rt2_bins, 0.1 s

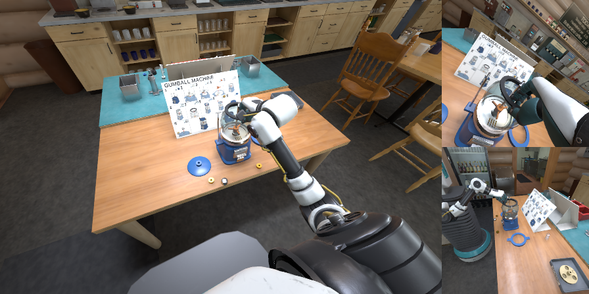R 507 -340 269, 30 2 -95, 94 -16 30, 2, tips 17 38 123, 24 56 126, 6 55 125, -10 43 56, -22 42 51. Base. Head -25 48. Camera 84 -38 711, 57 -28 -77, -42 -91 2

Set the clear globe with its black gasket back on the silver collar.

0 127 128 126 127 126 128 255 128 128 128 128 128 128 128 128 128 128 128 128 128 128 128 128 128 128 128 128
